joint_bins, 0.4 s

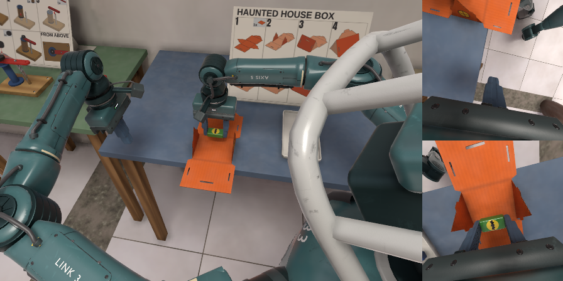R joints 97 2 -101 59 -79 85 -91, 543 18 53, 0 0 -100, 54 84 0, 47. L joints 94 41 -81 70 99 -102 -91, 543 259 129, -9 -14 -99, -84 54 0, 0. Torso joints 256. Base. Camera 30 216 627, 63 -22 -74, -37 -93 -3

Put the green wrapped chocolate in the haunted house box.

119 128 124 128 123 120 128 91 128 128 128 128 128 128 128 1 128 128 128 128
